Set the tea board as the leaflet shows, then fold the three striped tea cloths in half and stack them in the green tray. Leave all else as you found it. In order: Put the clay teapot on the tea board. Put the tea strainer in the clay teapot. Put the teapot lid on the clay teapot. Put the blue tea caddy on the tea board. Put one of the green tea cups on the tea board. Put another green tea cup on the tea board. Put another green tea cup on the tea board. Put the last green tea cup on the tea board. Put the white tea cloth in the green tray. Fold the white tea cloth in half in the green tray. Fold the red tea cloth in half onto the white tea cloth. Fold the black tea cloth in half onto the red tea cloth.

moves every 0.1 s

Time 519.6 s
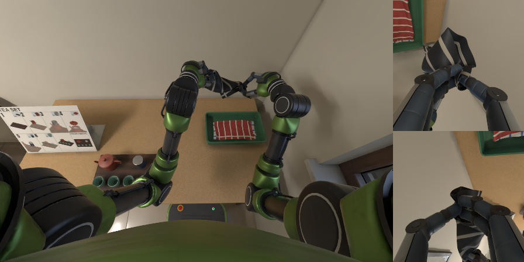C561 R549622371452564560473554420000t500496640i512508644m488507644e559656264 L510606369546558567474437573000t500505645i512497647m488495647e460653272

R497505498503505499500 L499489502496501519500
R497505498503505499500 L499489502495501518500
R497504498503505499500 L499489502494501517500
R497503499503505499500 L500490501494501514500
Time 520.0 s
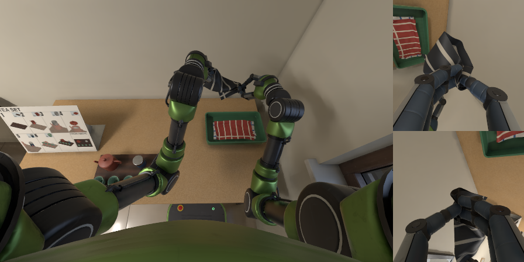C561 R548624371456563565469557424000t500496640i512508644m488507644e557657259 L510603370534570563487437577000t500505645i512497647m488495647e467648281

R497502499502504499500 L500492501495501512500
R497501499502503499500 L500493500496501509500
L499495500497500506500
R498500498501502500500 L499496500498500504500
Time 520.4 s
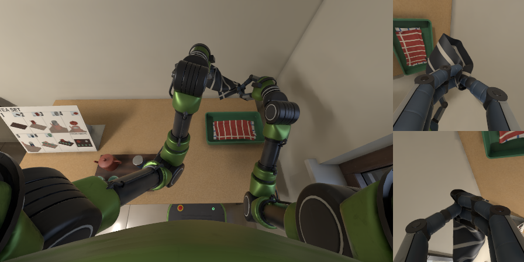C561 R547624371459562567467559426000t500496640i512508644m488507644e556657256 L510601371527576559494440580000t500505645i512497647m488495647e472644287

L499498499
hold
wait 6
R500500499t500517490i500482491
R500501499t500509496i500490496m500491496
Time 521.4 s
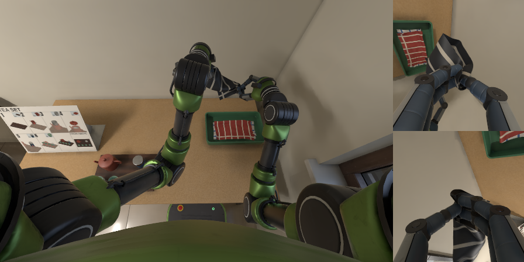C561 R547624371460561568466559427000t500496640i512508644m488507644e556657256 L510601371526577559495440580000t500505645i512497647m488495647e472643288

R501502498t500490503i500507501m500508501
R502503497t500480505i500515502m500516502
R502502497t500478505i500517502m500517502 L499500499500499498500
R502501497500500501500t500490503i500507502m500507502 L499500500500497497500
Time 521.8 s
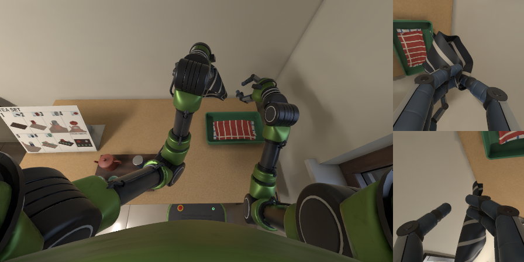C561 R548625371460561568466559427027t500477645i512522646m488522646e556657255 L510601371526576559494440580000t500505645i512497647m488495647e472643288

R502501496500501502500t500494501i500505501m500505501 L499501501500495494500
R502501495i500503500m500503500 L499502502500492492500
R502502494501502503500 L500503503499490490500
R503503494501502504500t500498500 L500503503499487488500
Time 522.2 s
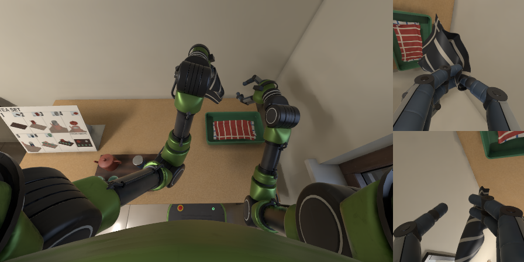C561 R549626370459560568464558427034t500474646i512525647m488525646e556657253 L510601372528574561481442579000t500505645i512497647m488495647e472644287

R504503493501503505500 L500503504499485485500
R504503493501503505500i500502500m500502500 L500504504500483484500
R505504492501504505500 L500505505500483483500
R505504492501504505500t500499500 L500505505500482483500
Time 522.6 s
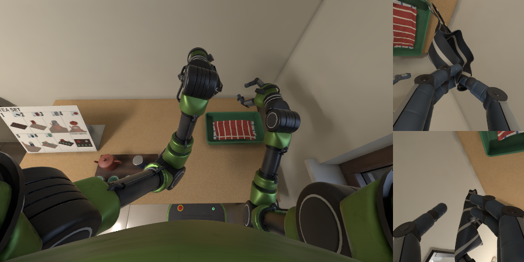C561 R551627368458557571458556429036t500473646i512526647m488526646e555658249 L510603374529569566458448574000t500505645i512497647m488495647e473645285

R505504492501503505500 L500505505499482482500
R504504492501503505500t500498500i500501500m500501500 L500505505499482482500
R504504493501503505500 L500505505499482483500
R504505493501503505500i500502500m500502500 L500505506500483483500
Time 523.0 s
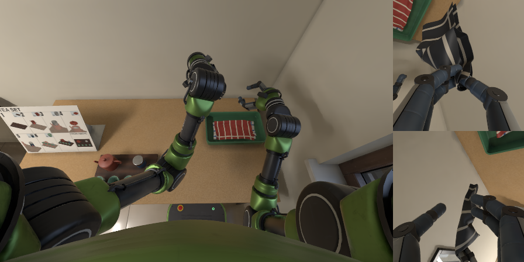C561 R552629366457554573452554431039t500471646i512527647m488527646e555658244 L510605376529564571434459563000t500505645i512497647m488495647e474645284

R504505493501503505500i500501500 L500505505499483483500
R504505492501504505500t500499500i500502500 L500504505499482482500
R504505492501504505500i500501500 L500504505499482482500
R503505492501504505500t500498500i500501500m500501500 L500505505499482483500t500471481
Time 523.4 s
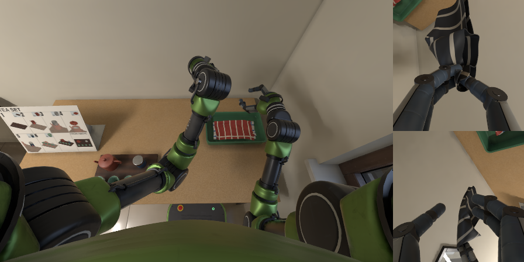C561 R554630364457551575446552434041t500470646i512529647m488529646e554658239 L510606378527559576417475549000t500505645i512497647m488495647e475644284

R503505493501503505500i500501500 L500505505499482483500
R502505493501503505500m500501500 L500505505499483483500
R502505493501503505500m500501500 L500504505499484481500
R501506492501503505500 L499504504498486480500
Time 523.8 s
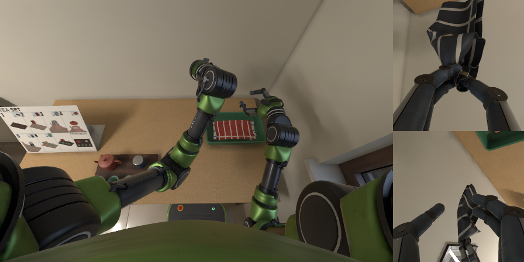C561 R555632362457548577441549436043t500469646i512530647m488530647e553657235 L511608380523555580406493532000t500505645i512497647m488495647e477643285

R501506492501503505500 L499504504497488479500
R500506492501502505500t500499500i500501500m500501500 L499504504497489478500
R500506493501502505500 L499504504497490478500
R500507494501502505500 L499504504497491477500
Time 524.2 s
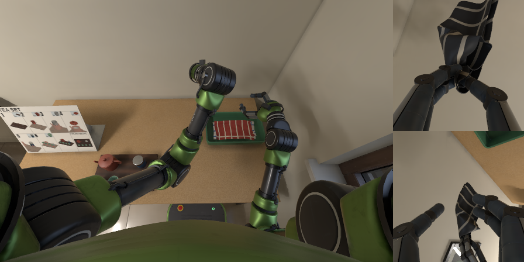C561 R555634360456544578437547438045t500468646i512530647m488530647e551657230 L511609382526551582404517520000t500505645i512497647m488495647e477642287

R500507493501503505500 L499504504497491477500
R499507493501503504500i500501500m500501500 L499503503497491477500
R498507493500502505500 L499503503497491477500
R498508493500502505500 L499503503497491477500
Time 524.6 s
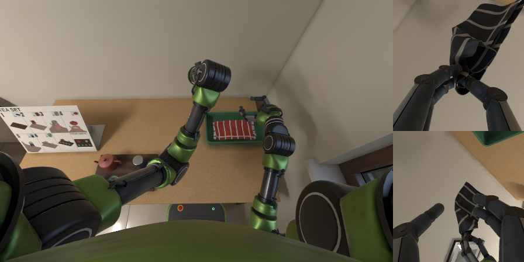C561 R555637358456542580432543440046t500468646i512531647m488531647e550656226 L511611384530546583410542510000t500505645i512497647m488495647e476642289

R498508493500502505500 L499504504497491477500
R498508493501502505500t500499500i500501500m500501500 L499505504497491477500
R498508493501502504500 L499504503497491477500
R498508493501503504500 L499504503497491477500
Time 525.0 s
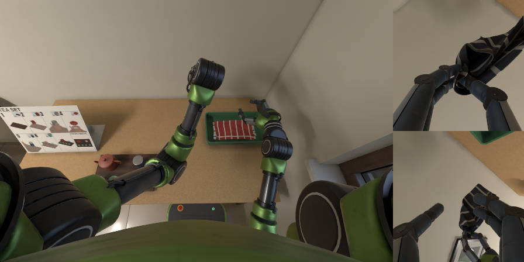C561 R555640356456539581429540442047t500468646i512531647m488532646e550655222 L511612385533540585423563500000t500505645i512497647m488495647e474642289

R498508493501503505500 L500503503497492477500
R498507494501502505500t500499500 L500503503497492477500
R497508494501502505500 L500503502497491476500
R497508494500502505500i500501500m500501500 L500503502497491476500
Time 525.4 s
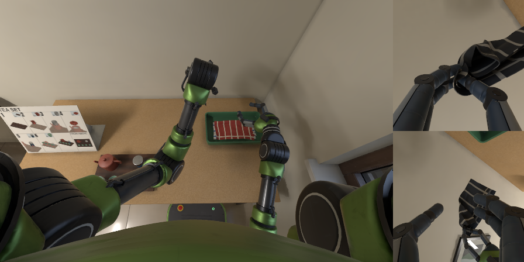C561 R555642355456536583425536445048t500467646i512532647m488532646e549654218 L512613387534534588442581491000t500505644i512496647m488495647e472643289

R497508494500502505500 L500503502497491477500
R497507494501502505500 L499503502497491477500
R497508494501502505500 L500502501497491477500
R497508495501503505500t500499500i500501500m500501500 L500502501497491477500
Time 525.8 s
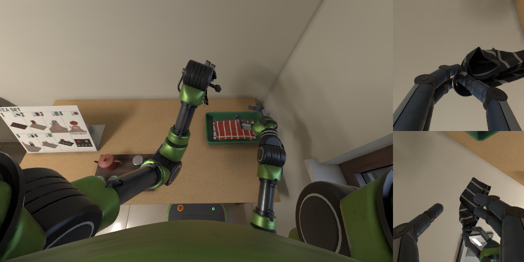C561 R554645353456533584422532447048t500467646i512532647m488532646e549653214 L512614388533528590466593483000t500505644i512496647m488495647e469644289

R496508495501503505500 L501501501496491477500
R496508495501502505500 L500501501495491478500
R496509495501502505500 L501500501493490479500
R496509495500502505500t500499500 L501500501491490480500
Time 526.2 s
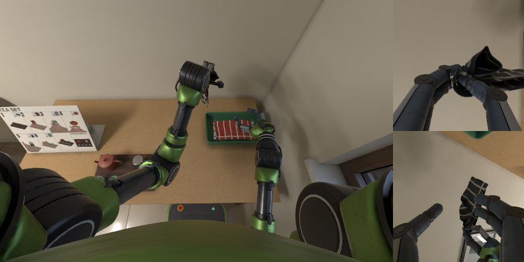C561 R553648352457529585419528449050t500466646i512533647m488533646e549652211 L512615389529526592492597476000t500505644i512496647m488495647e468645288

R496509495500503505500 L502500500490490480500
R495509496501502505500 L501500500490489480500
R495509496501502505500 L501499500490489480500
R494509496501502505500i500501500m500501500 L501498499490489480500
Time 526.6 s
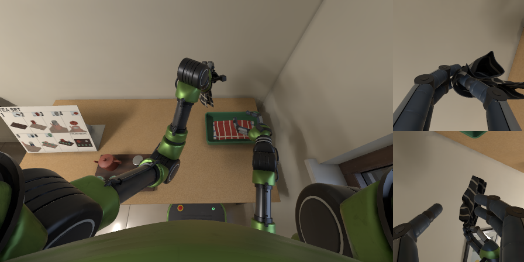C561 R552651351457527586416524451050t500465646i512533647m488533646e550651209 L513615389524530592517592466000t500505644i512496648m488495647e468644290

R494509496501502505500 L501497499490489480500
R494508497501502505500 L501497498490489480500
R494508497501502505500 L502497498490489480500
R494508497501502505500t500499500i500501500m500501500 L502497498489490480500
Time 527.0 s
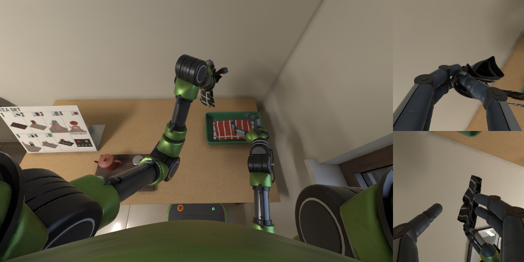C561 R550654350458523588414519453051t500465646i512534647m488534646e552650207 L513614389520535591541582459000t500504644i512496648m488495647e468643292

R493508497501502505500 L502497498489490480500
R493508497501503505500 L502496498490490480500
R493508497501502505500 L501496497490489480500
R493508498501502505500t500499500i500501500 L501496497490489480500
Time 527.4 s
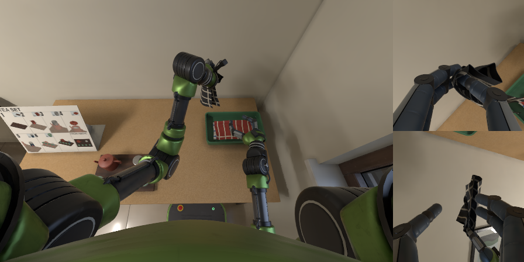C561 R548657349459520589411515456052t500465646i512534647m488534646e554649205 L514614388518542589563565457000t500504644i512496648m488495647e467642293

R493507498501502505500 L502496496490489481500
R493507498501503505500 L502496496490488481500
R493507498501503504500 L503496496491486483500
R493507497501502504500m500501500 L504496496492483485500
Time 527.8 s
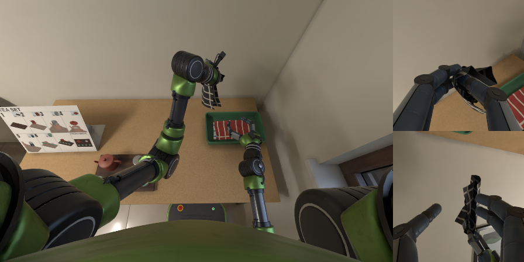C561 R546659349461517590410510459053t500464646i512535647m488534646e557649205 L515613388514548587580546461000t500504644i512496648m488495647e467642294

R493507498501502503500 L504496495492481487500
R492507498501502503500 L505496495492480487500
R492506498501503503500 L504496495492480487500
R492505498501503503500 L505496495492480487500
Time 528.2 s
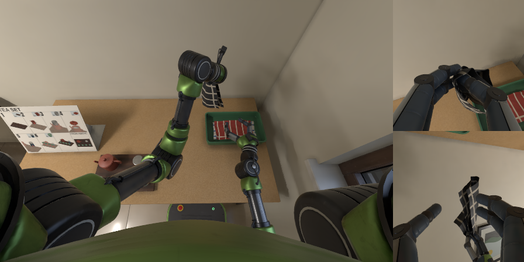C561 R544661349462515591408507461054t500464646i512535647m488535646e560649205 L516612386503554584592531477000t500504644i512496648m488496647e470641294

R492506498501502503500 L504496495492480488500
R492505499501502503500 L504495494493481488500
R494503499 L503496495495486492500
R496501499501501501500
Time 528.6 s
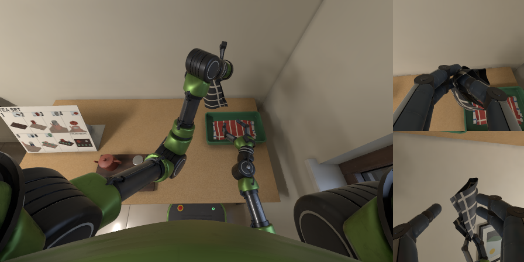C561 R542663349464513592407505463054t500464646i512535647m488535646e563649206 L517611385494561579598518494000t500504644i512496648m488496647e474639294

L500499498499497498500
hold
hold
hold
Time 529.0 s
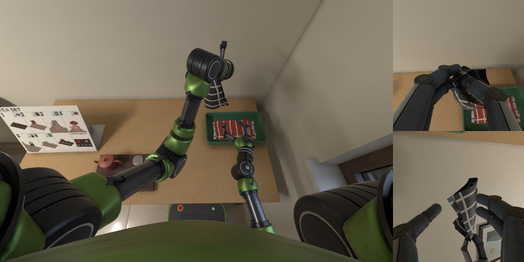C561 R541663349464512592407505463054t500464646i512535647m488535646e563649206 L518611385493561579598517495000t500504644i512496648m488496647e474639294

hold
R497501499500501501500t500499500i500501500m500501500 L500498497497494496500
R495503499501502502500 L502497496495488492500
R493504499501502503500 L504495495493483490500
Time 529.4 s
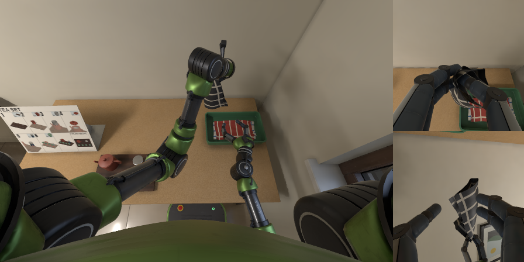C561 R541664349465512593407504464055t500463646i512535647m488535646e564649207 L518611384491564576599512502000t500504644i512496648m488496647e475639294

R492504499501502503500 L504495495493482489500
R493503499501502503500 L504495495493483490500
R493503499 L502496495494485491500
R495503499501501502500 L502497496495488492500m500524486
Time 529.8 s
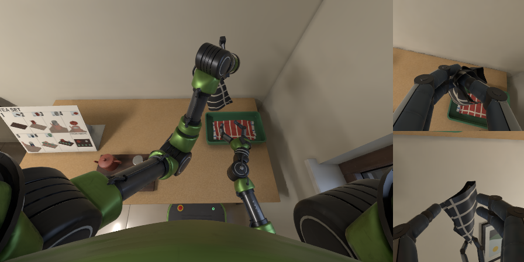C561 R539665349467510594406501466055t500463646i512535647m488536646e566650208 L519610383485571569598502519000t500504644i512496648m488496647e478636296

R495502499501501501500 L501497496496490494500
R496501499 L501498497497492495500
R497501499
L500499498499497498500
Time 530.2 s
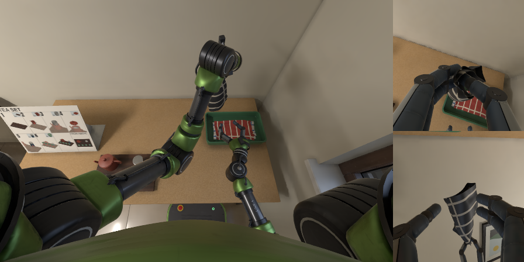C561 R538666349467509594406501467055t500463646i512535647m488536646e567650209 L520609382483574565596498527000t500504644i512495648m488496647e480635296

L499499499
hold
hold
hold
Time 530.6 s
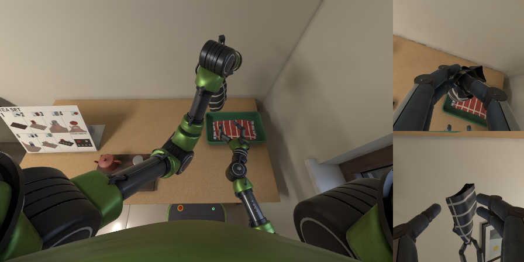C561 R538666349467509594406501467055t500463646i512535647m488536646e567650209 L520609382483574565596498528000t500504644i512495648m488496647e480635296

R499499499
hold
hold
L499499498
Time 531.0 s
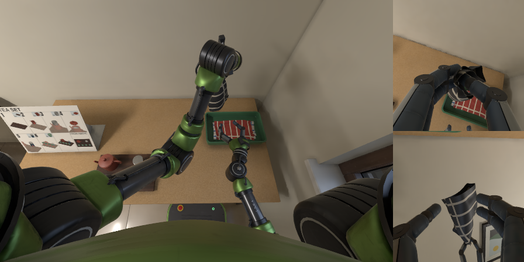C561 R538666349467509594406501467055t500463646i512535647m488536646e567650209 L520609382483574565596498528000t500504644i512495648m488496647e480635296

hold
hold
hold
hold
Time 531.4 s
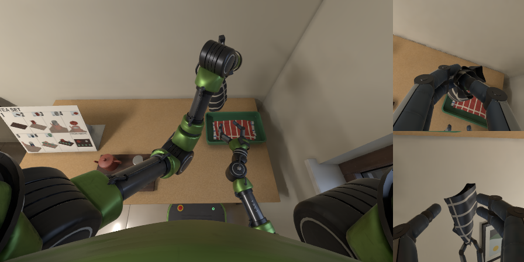C561 R538666349467509594406501467055t500463646i512535647m488536646e567650209 L520609382483574565596498528000t500504644i512495648m488496647e480635296

hold
hold
hold
hold
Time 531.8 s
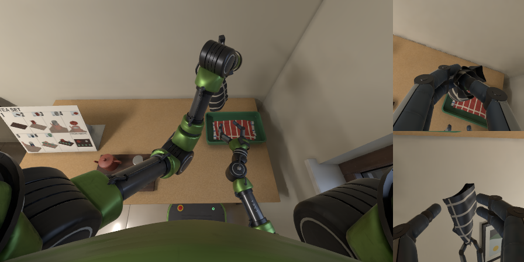C561 R538666349467509594406501467055t500463646i512535647m488536646e567650209 L520609382483574565596498528000t500504644i512495648m488496647e480635296

hold
hold
hold
hold
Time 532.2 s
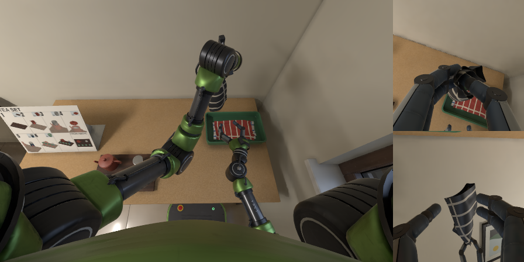C561 R538666349467509594406501467055t500463646i512535647m488536646e567650209 L520609382483574565596498528000t500504644i512495648m488496647e480635296

hold
hold
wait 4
L499499499500500499500
L499499499500501498500
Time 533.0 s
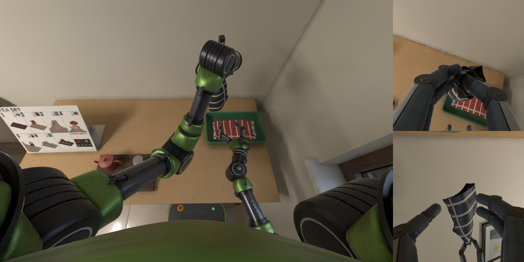C561 R538666349467509594406501467055t500463646i512535647m488536646e567650209 L520609382483574565596498528000t500504644i512495648m488496647e480635296

L499499499499503497500
L500499499499505496500
L500499499499506495500
L501500499499508494500
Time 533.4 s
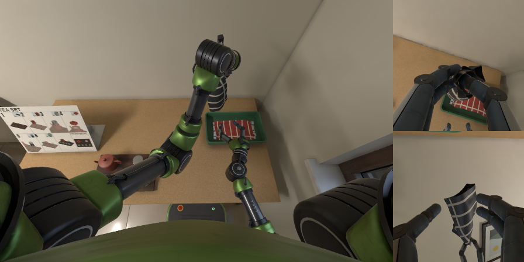C561 R538666349467509594406501467055t500463646i512535647m488536646e567650209 L520609382488575565597494524000t500504644i512495648m488496647e479635297

L501500499498509492500i500527484
L501500499498510492500
L501500499497510491500
L501500499498510491500
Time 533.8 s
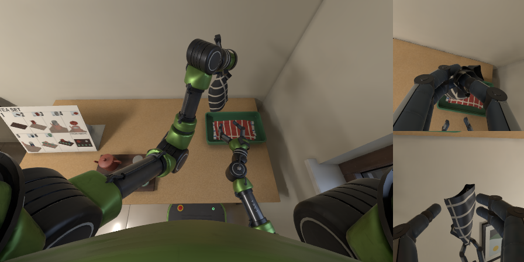C561 R538666349467509594406501467055t500463646i512535647m488536646e567650209 L521610382501577564598487514000t500504644i512495648m488496647e475636298

L502500499498511491500
L502499499498511491500
L502499499497511491500
L501499499497511491500
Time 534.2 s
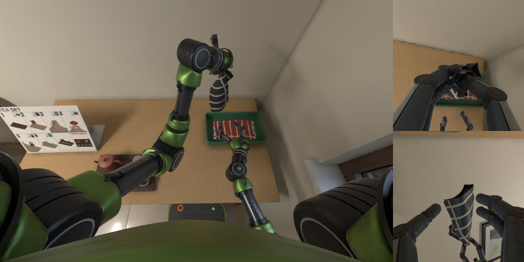C561 R538666349467509594406501467055t500463646i512535647m488536646e567650209 L523610382517578560597477503000t500504644i512495648m488496647e471637299

L502500499498511491500
L502500499498510491500
L502500499498510491500
L502500500498510491500
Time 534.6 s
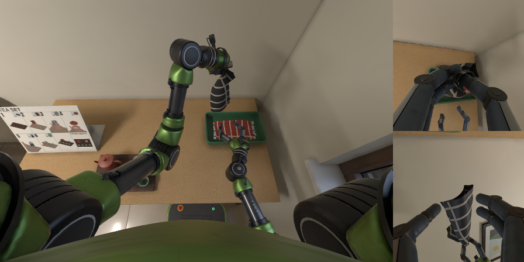C561 R538666349467509594406501467055t500463646i512535647m488536646e567650209 L524610382531577556594468492000t500504644i512495648m488496647e467637300

L502501500498511492500
L501501500497511492500
L501500500497511492500
L501500500498510492500
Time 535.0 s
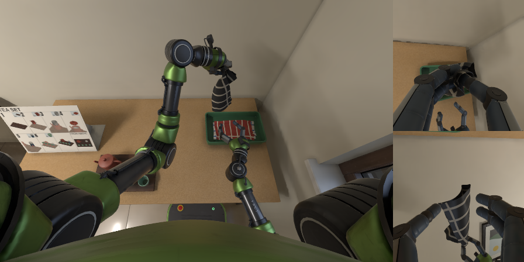C561 R538666349467509594406501467055t500463646i512535647m488536646e567650209 L525610383544575549590459482000t500504644i512495648m488496647e464637301

L502500499498509492500
L502500499498508493500
L502500499498508494500
L501499499499507494500
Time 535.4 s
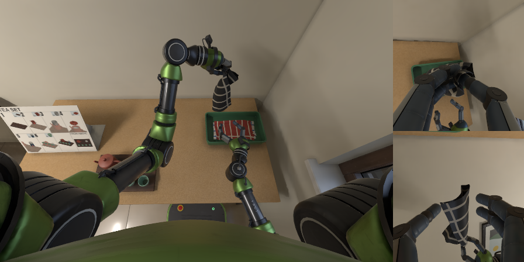C561 R538666349467509594406501467055t500463646i512535647m488536646e567650209 L526611382554572543584452474000t500504644i512495648m488495647e462637302

L500499499499506495500
L500499499499504496500
L500500499499503497500
hold
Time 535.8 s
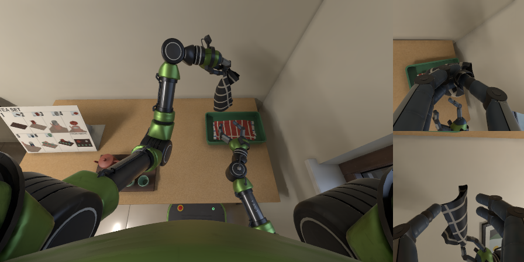C561 R538666349467509594406501467055t500463646i512535647m488536646e567650209 L527610382560570539580448470000t500504644i512495648m488495647e461637303

L500500499500501499500
hold
L500499499
hold
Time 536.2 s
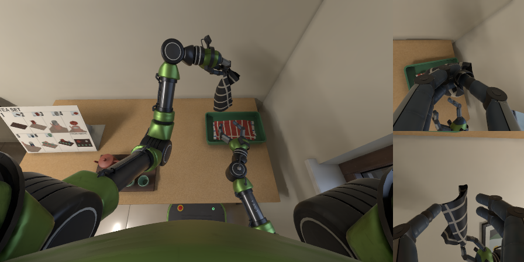C561 R538666349467509594406501467055t500463646i512535647m488536646e567650209 L527611383561570538579447470000t500504644i512495648m488495647e461637303

hold
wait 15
R500498499499499500500 L498499499500501500500
R501497500498498500500
R503496501497497499500 L496499498500502500500
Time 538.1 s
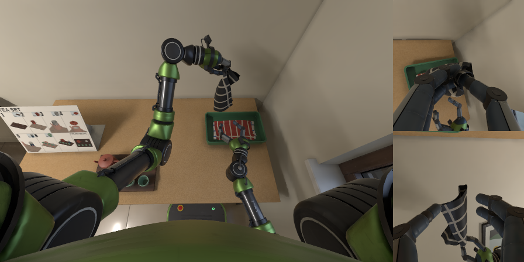C561 R538666349466510594406500466055t500463646i512535647m488536646e567650209 L527611383561570538579447469000t500504644i512495648m488495647e460637303

R505494502496495498500 L494499498
R507493503495493497500 L492499498500502500500
R509491503493491496500t500499500i500501500m500501500 L491499498500503500500
R510489504492490496500 L490499498500504500500
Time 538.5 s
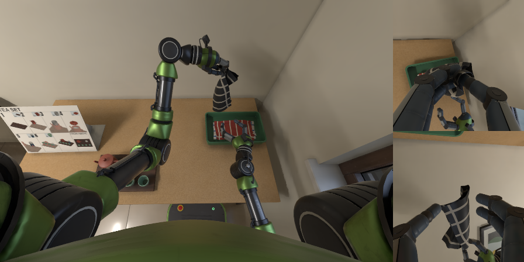C561 R540664350461516591408501460055t500463646i512536647m488536646e562650207 L525611382562570537579447468000t500504644i512495648m488495647e459637304

R510487504492489495500 L490499497500504500500
R510487505492489495500 L489499498500504500500
R510487505492489495500i500501500 L489499498500504500500
R509487506492488495500 L489499498500504500500
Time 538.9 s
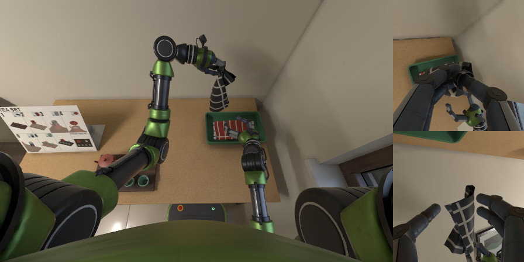C561 R543661351452527584414501450057t500463646i512536647m488536646e555651210 L521611382563570534577447464000t500504644i512495648m488495647e458636305

R507487507492487494500 L490499498500504500500
R505487507492487494500 L490500497500504500500
R503488508492486495500t500499500m500501500 L490500497500504500500
R502489508494486496500 L491500497
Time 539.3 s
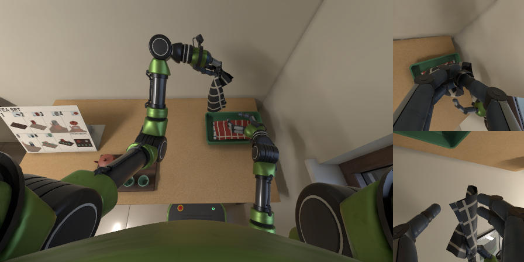C561 R546657354443537573421501438057t500462646i512537647m488536646e551654218 L518611381565570531575447461000t500504644i512495648m488495647e456636305

R501490509497485498500 L492499498500503500500
R499491510499484500500 L492499498500503500500
R498491511501484502500i500501500 L493499498
R496492513501484502500 L493500498500503500500
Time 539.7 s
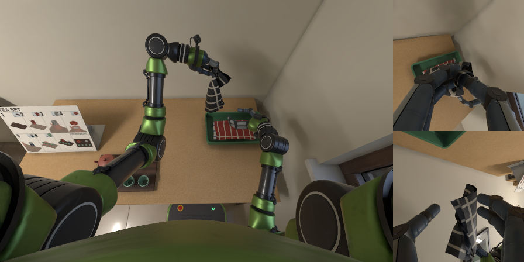C561 R545654357432539562433500426058t500462646i512537647m488537646e551656229 L516611381566570529574448458000t500504644i512495648m488495647e455635306

R495493513502484502500 L494499497
R493493514502484502500 L494499497500503500500
R493493514502484502500 L494499497
R493492513501484502500 L494499498500502500500
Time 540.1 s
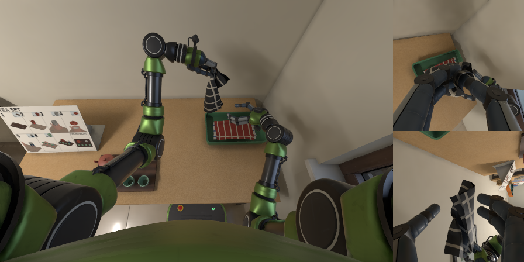C561 R543652361421536549447500415058t500462646i512537647m488537646e553658240 L514611380566570527573448456000t500504644i512495648m488495647e454635306

R493493513501485502500t500499500m500501500 L495499498500502500500
R493494512501486502500 L495499498500502499500
R494495511501488501500 L496499498500502499500
R495495509501490501500 L496499498500502500500
